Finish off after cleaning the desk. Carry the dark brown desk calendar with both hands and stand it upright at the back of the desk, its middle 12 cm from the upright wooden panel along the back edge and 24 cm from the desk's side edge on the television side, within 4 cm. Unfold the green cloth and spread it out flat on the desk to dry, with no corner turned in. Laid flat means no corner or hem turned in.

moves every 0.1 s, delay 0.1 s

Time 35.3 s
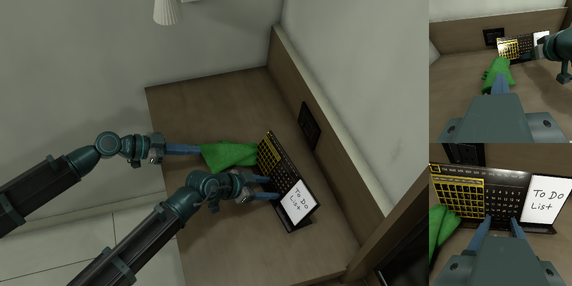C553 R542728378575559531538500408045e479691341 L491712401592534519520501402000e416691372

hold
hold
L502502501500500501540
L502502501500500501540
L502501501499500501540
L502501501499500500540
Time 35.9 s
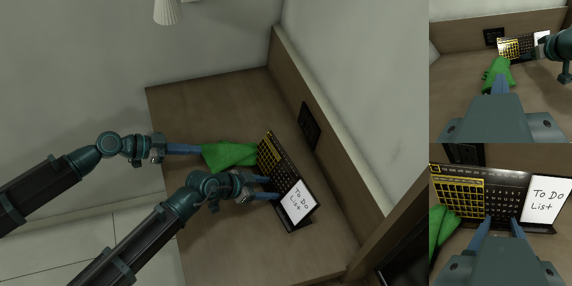C553 R542728378575559531538500408045e479691341 L491712402592534519520501402005e417691372

L502501501500500501540
L502502501500500501540
L502501501500500501539
L502501501
hold
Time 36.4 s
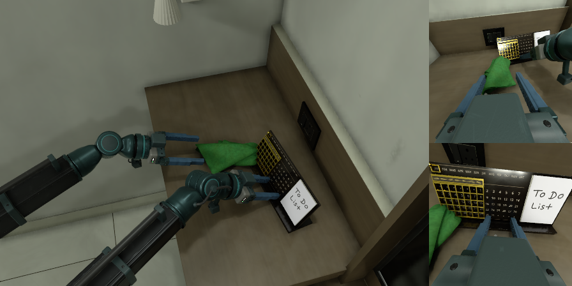C553 R542728378575559531538500408045e479691341 L491712402592534519520501402077e417691372

hold
L504502501
L512501503499503501500
L522501505499506500500
L532501507500510500500
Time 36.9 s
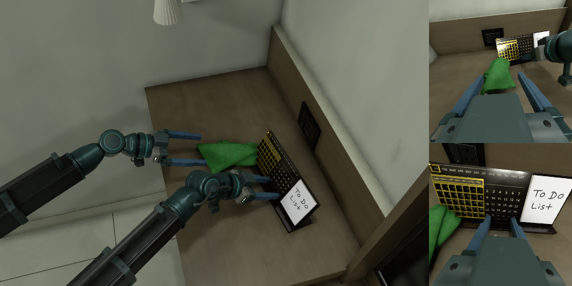C553 R542728378575559531538500408045e479691341 L495712402593534516517500402080e418691374

L538502507500512501500
L539504507500510502500
L535508505500507504500
L530513502500504507500
L524518502500502509500
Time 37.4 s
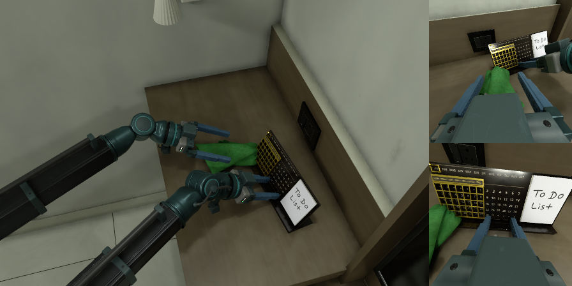C553 R542728378575559531538500408045e479691341 L513714405593537501501501400080e436691387

L515520501500501510500
L509521501500500511500
L505522500500500511500
L504521501500500511500
L503517501500499509500
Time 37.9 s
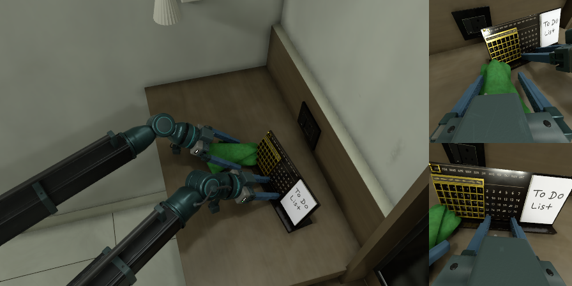C553 R542728378575559531538500408045e479691341 L519725405584554500499501400080e447691389

L502512501500499507500
L502507501
hold
hold
hold
hold
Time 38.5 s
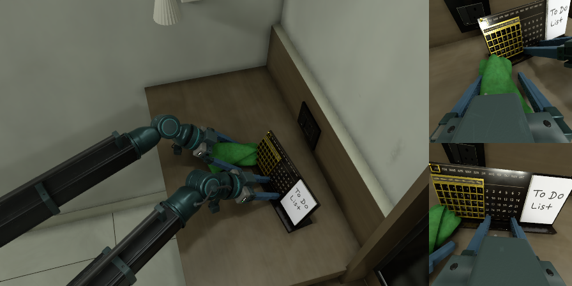C553 R542728378574559531538500408045e479691342 L519728406581559501500502400080e450691389

L502504500498500502460
L502504500498500502460
L502504500498501502460
hold
L502504499497500502490
L502504498497500502490
L503504498498501502490
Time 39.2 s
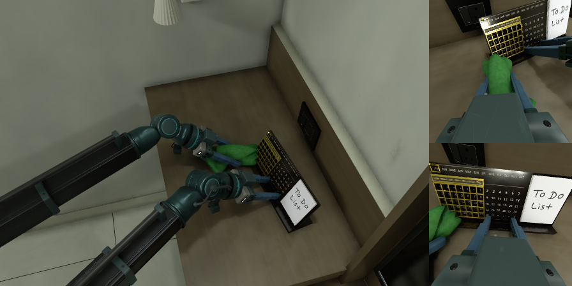C553 R542728378574559531538500407045e480691342 L519728406581559502501502400043e450691389

L503504501499500502490
L502504503498500502490
L503504500498501502490
L503504498498501502490
L502504502499500502490
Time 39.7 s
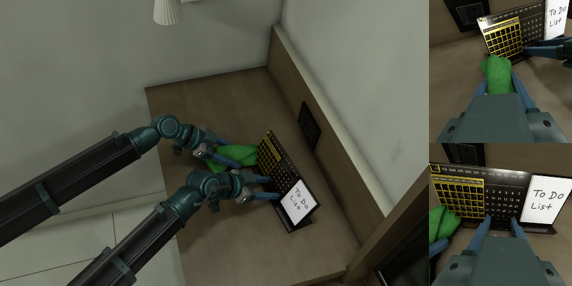C553 R542728378574559531538500408045e480691342 L519728405581559501500501400047e450691389

L502504502499500502490
L503504502499500502490
L503504499498500502490
L502504500499500502490
L503504501499501502490
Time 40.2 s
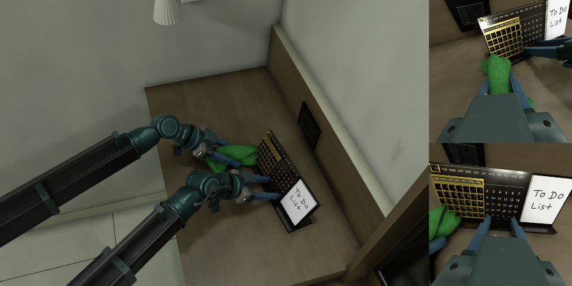C553 R542728378574559531538500407045e480691342 L519728405581559501500501400037e450691389

L503504501499501502490
L503504499499500502490
L502504498499500502490
L502504499499501502490
L502504499499501502490
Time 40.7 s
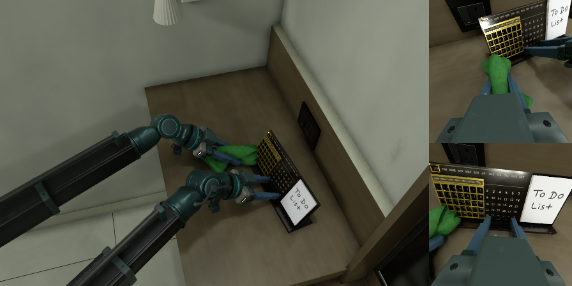C553 R542728378575559531538500407045e480691342 L519728406581559501501502400023e450691389

L503504499498501502490
L503504499498500502490
L503504498499500502490
hold
L503505498499501502491
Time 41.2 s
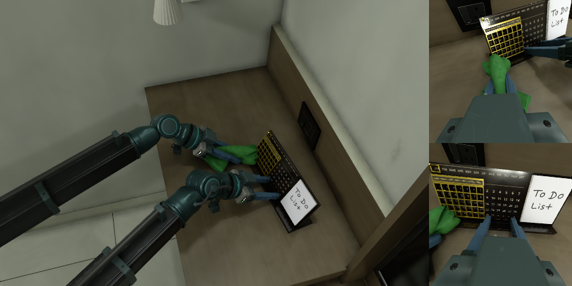C553 R542728378575559531538500407045e480691342 L519728406581559501501501400018e450691389

L503504499499501502491
L503504498499501502492
L503505498499501502492
L503504498499501502492
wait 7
L501504498
L499504498
L496503499
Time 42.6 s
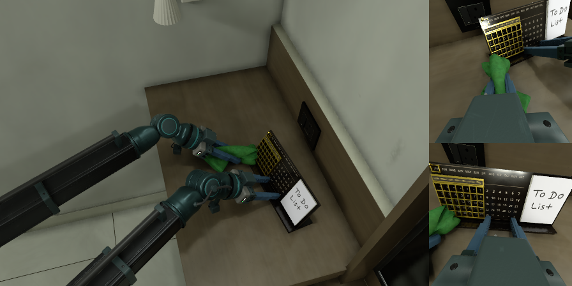C553 R542728378575559531538500407045e480691342 L519728406581559501500501400017e450691389

L493503499499500501500
L491502500
L491502500499500501500
L491502500
L491502500500501501500
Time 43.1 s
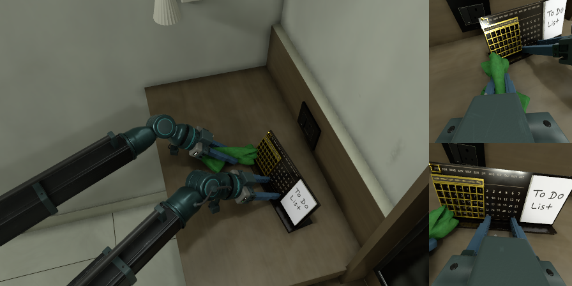C553 R542728378575559531538500408045e479691341 L517727405582558501500500400016e448691389

R507509500
L493503501
R508509501
hold
L493503501
L492503501
L490503501
R501502501500500500500 L501502501500500500500
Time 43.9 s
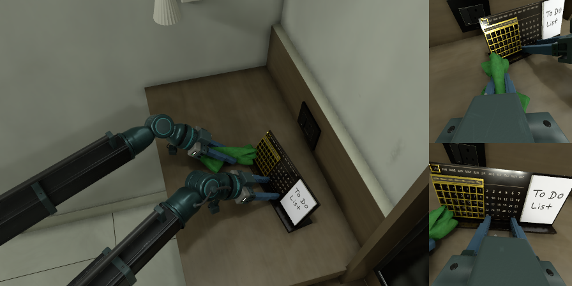C553 R542728378574559532539500408045e479691341 L516727405582557500500501400016e446691389

hold
hold
hold
R502502501 L499500500
hold
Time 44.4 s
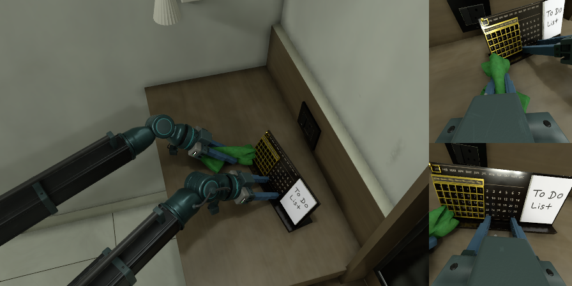C553 R541728378575558533540500408044e478691340 L516727406582557500500501400016e446691389

R502503500499501502500 L500500503500499500500
R501504500 L502499506499497500500
R501506500499501503500 L505499511499494499500
R500507499499501504500 L508498516500492499500
R500508499 L510498518500491499500
R500508499498502504500 L512499519500491499500
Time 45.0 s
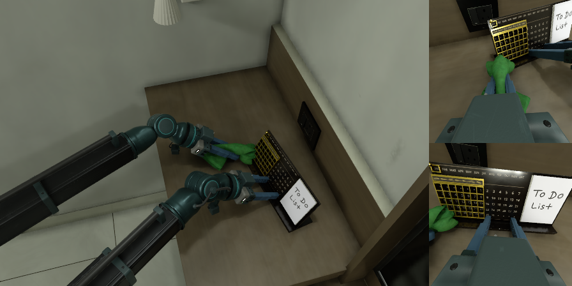C553 R541728378574559533540500408045e479691340 L518727410582557506507500400016e448691389

L515500518500491499500
L516500516500491500500
L514500514500492500500
L512500514500493500500
L509500514
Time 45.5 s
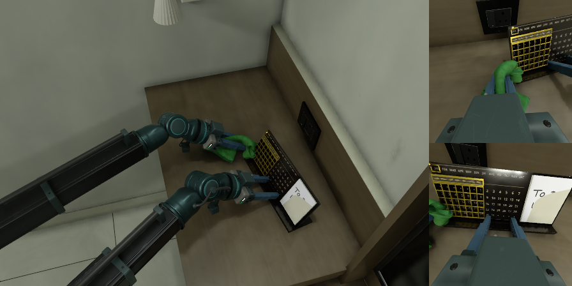C553 R541728379574559532540501408045e479691341 L525726418581556518521500402016e455691391

L504500513
L502500514
L502500515
L501500515
R500508497 L500500513
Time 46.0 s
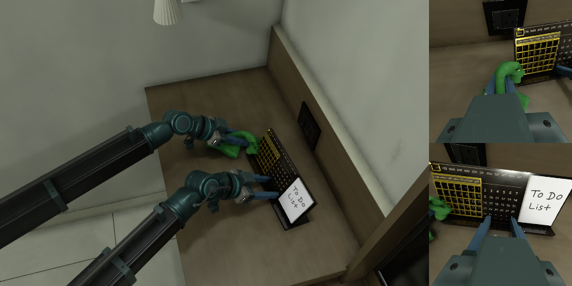C553 R541728379574558532539502408044e479691341 L527726421581556519523499403016e458691394

hold
hold
L499500509
hold
hold
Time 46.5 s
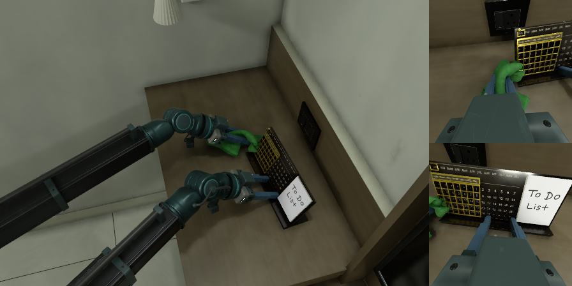C553 R541728379574558532539502408044e479691341 L527726423581556519523499403017e458691395

hold
hold
hold
hold
hold
hold
hold
R500508498
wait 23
L500500504
L501500502
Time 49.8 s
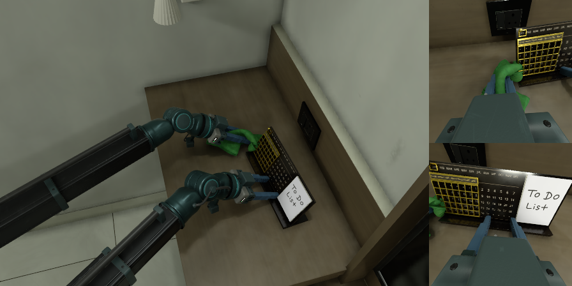C553 R541728379575558532538502408044e479691341 L527726423581556519524499403016e458691395

R500506499497500502500 L502501499
R500505500 L502501497
R499502504498500500500 L501500497
R498500508498500499500 L501499499500499500500
R497502509498500501500
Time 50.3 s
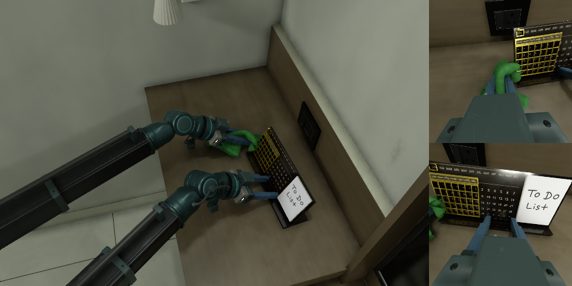C553 R541728379575558531537501407045e478691342 L528726422580556521525500403016e458691393

R497505506498500503500
R496508505497499505500 L500499501
R497510503497499505500 L500500503
L499501507
R498510502 L499502510
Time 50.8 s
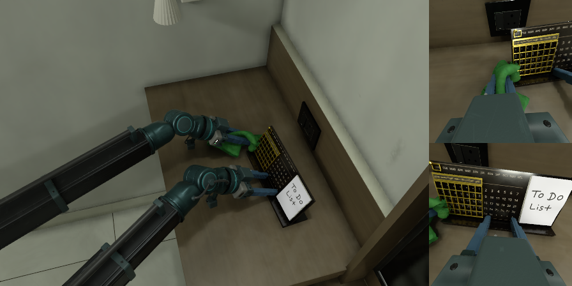C553 R541728381575559530536501407045e478691345 L528726422580556521525500403016e459691393

L499501512
L498501514
L498501515
L498501516
L498500516
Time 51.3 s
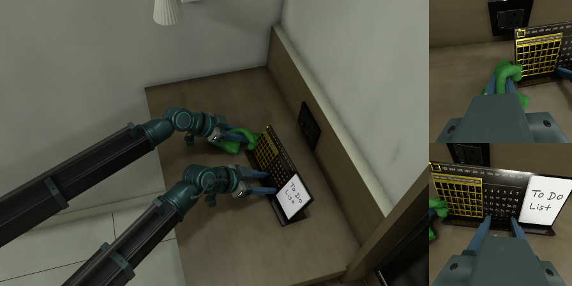C553 R540728382575559530537501407044e478691345 L527726424581556519524500403016e458691396

R501501500500500500500 L501501497500500500500
hold
hold
hold
R499502500 L500499500
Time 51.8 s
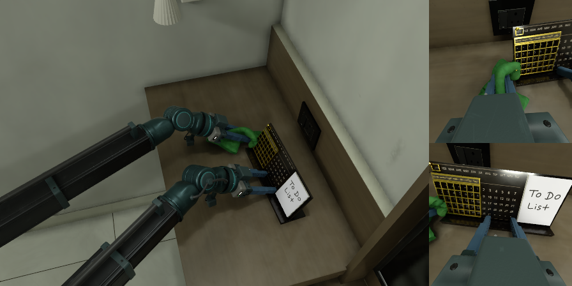C553 R540728383576558531536502407045e477691345 L527727425581556519524500403016e458691396

hold
hold
hold
R499501499
hold
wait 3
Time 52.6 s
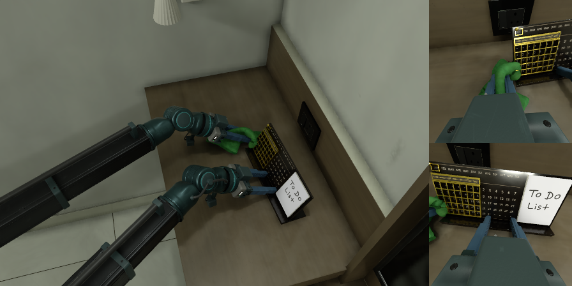C553 R541728383576557531537502407045e477692345 L527727425581556519524500403016e458692396

R497498499499500500460
R495494500499500497460
R493488501501500494460 L499499500500501500500
R491483503502499492500 L499499499500502500500
R492478509504495490462 L497499499500505500500
R494475516505490489500 L495499498500509500500
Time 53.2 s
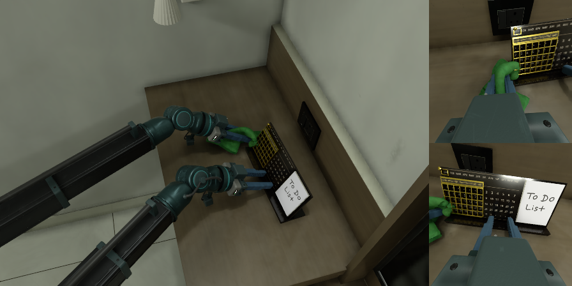C553 R538724383580551532537500407023e472691345 L527727425581556518522500403016e458691397

R495474521505488489500 L494498497500512500500
R494475524505487490500 L494497497500512500500
R494482528504488493500 L495497497500510499500
R494490532502489496500 L496497497500508500500
R494494536501490499500 L497498498500506500500
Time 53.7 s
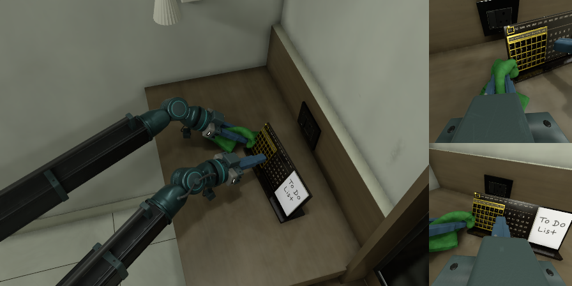C553 R535713395578534552555500417000e471691344 L525727424583556504505500400016e455691404

R494496537501490499500 L498498499500504500500
R494495537501490499500 L498498499500504500500
R495495535501491499500 L498498499500504500500
R495495529501493499500 L498497499500503500500
R496495520501495499500 L499497499500502500500
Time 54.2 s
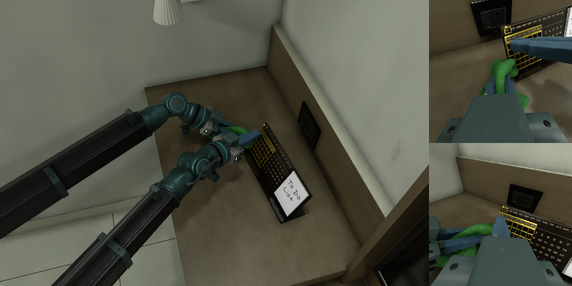C553 R533711415568531566570500428000e475691355 L524727424583556497497500400016e454691407

R497495510
R499497503501499500500 L499498499500501500500
hold
hold
hold
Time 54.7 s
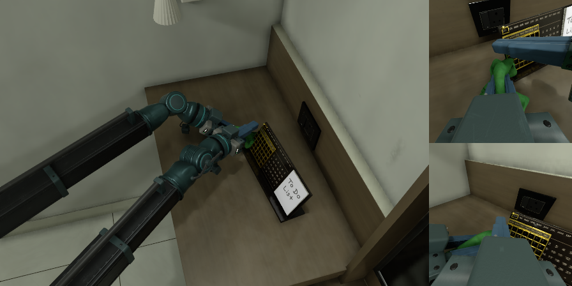C553 R532711421565530570573500431000e476691358 L524727423583555496495500400016e454691408

hold
R499497499
R498497498
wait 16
R501499501
R502500502499500501500
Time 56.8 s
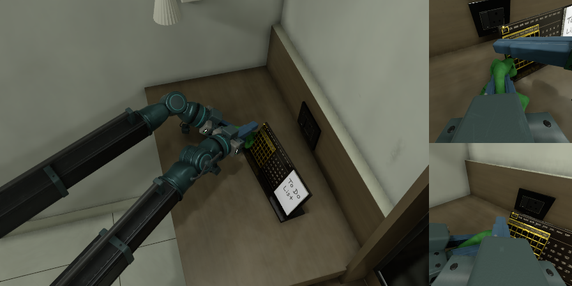C553 R532710421565530570573500431000e476691358 L524727423583555496495500400016e454691408

R503502502498500501500
R504502501
R504501499499500501500 L498498501
R503499497 L497498503
R501498496 L496497504
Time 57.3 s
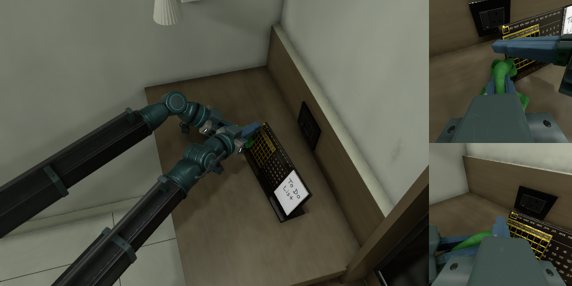C553 R534712422565532569573500432000e478691359 L524727424583555496495500400016e454691408

R501498496 L495497506
R501498495 L493498507
R502498495 L493498508
L493498508
R503498495 L494498508
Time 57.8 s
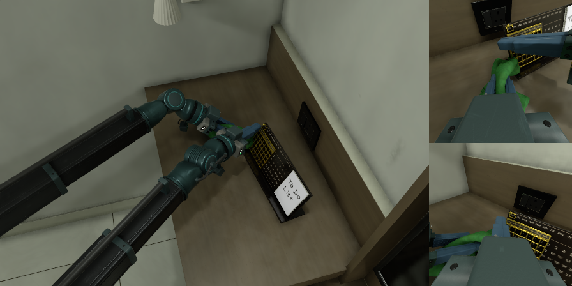C553 R534712421564532569573500432000e478691358 L522727426583555495494500400016e453691410

hold
hold
L495498506
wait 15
R503498494 L495498507
R503498493 L494498508
hold
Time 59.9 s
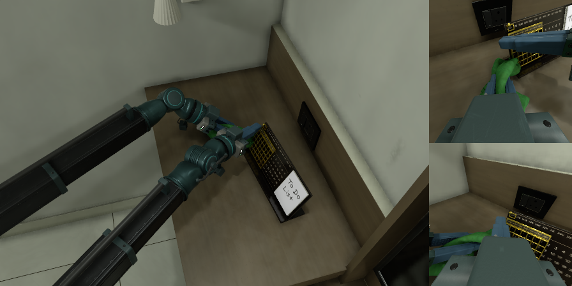C553 R534712421564532570574501432000e479691358 L522727426583555494493500400016e452691411

R504499492 L493498508
hold
L494498508
hold
hold
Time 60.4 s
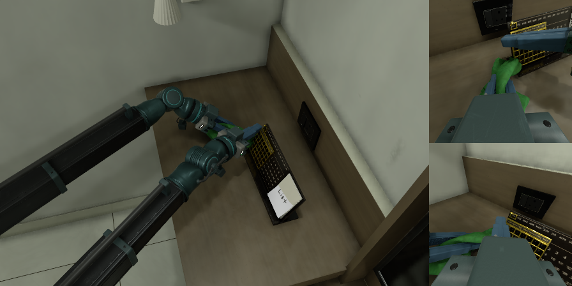C553 R535712420564532570574501432000e479691357 L521727427583555494493500400016e452691412

hold
hold
hold
hold
hold
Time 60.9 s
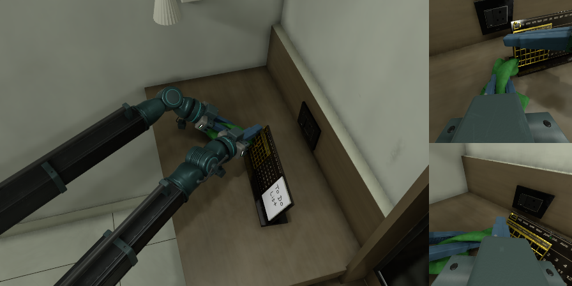C553 R535712420564532570573500432000e479691357 L521727427583555495494500400016e451691412

hold
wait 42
L498498503
hold
L497498504
L496498505
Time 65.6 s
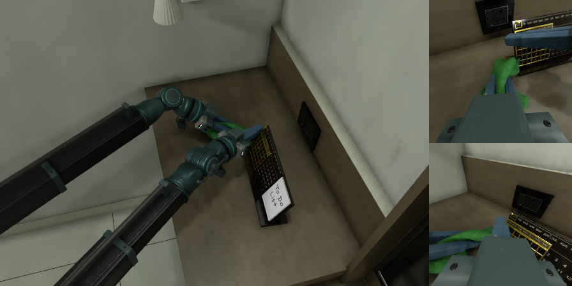C553 R535712419564532569573500432000e479691357 L521727428583555495494500400016e451691413

L496498506
L496498506
L496498506
L496498506
L496498505
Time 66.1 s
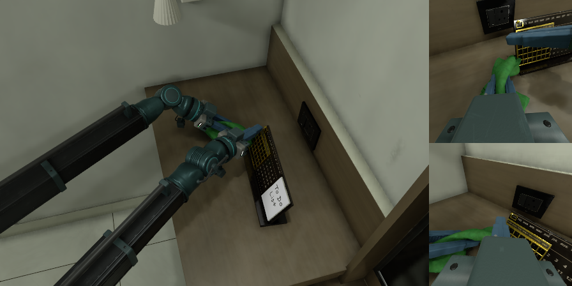C553 R535712419564532569573500432000e479691357 L520727429583555495494500400016e451691414

L496498505
hold
R501498496 L496498505
hold
hold
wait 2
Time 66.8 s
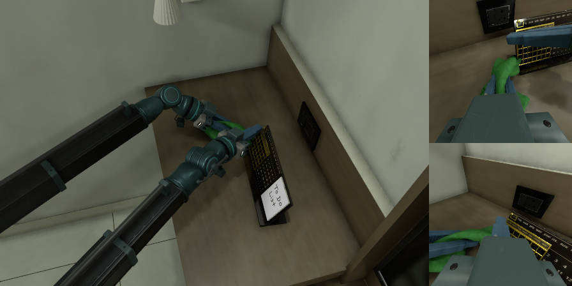C553 R535712419564532570573500432000e479691357 L520727429583555495494500400016e450691414

hold
hold
hold
hold
hold
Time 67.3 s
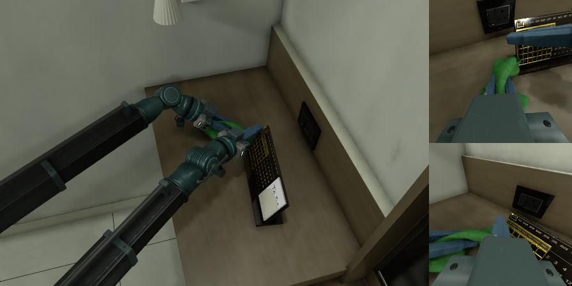C553 R535712420564532570573500432000e479691357 L520727429583555495494500400016e450691414

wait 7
L496498505
hold
L495498506
L495498508
L494498508
L494498508
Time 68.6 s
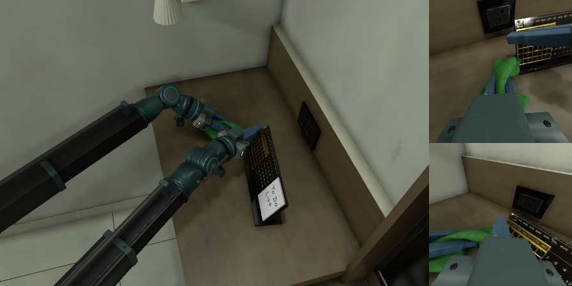C553 R535712420564532570573500432000e479691357 L519726430583555494493500400016e450691414

L494498508
L494498509
L494498509
L494498509
L493499509
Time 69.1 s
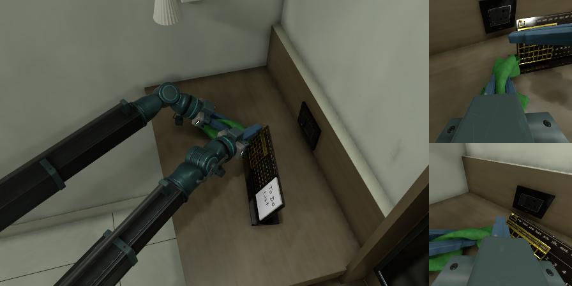C553 R534712420564532570574501432000e479691357 L519726431583555494493499400016e449691416

L494499509
hold
hold
hold
hold
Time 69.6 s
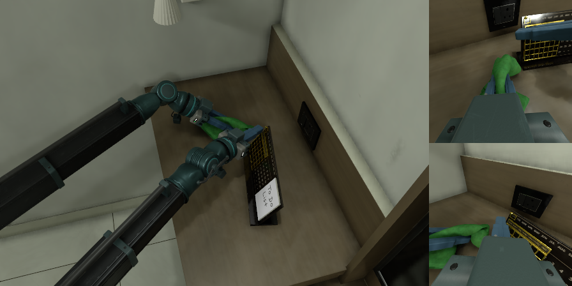C553 R535712419565532569573500432000e479691356 L517727433583555496495500400016e448691417

hold
R497498498 L498498501500499500500
R494498496 L495498504500498500500
R490498491 L491498509500495500500
R486497487 L489499512500493501500
R483497483 L487501513500493502500
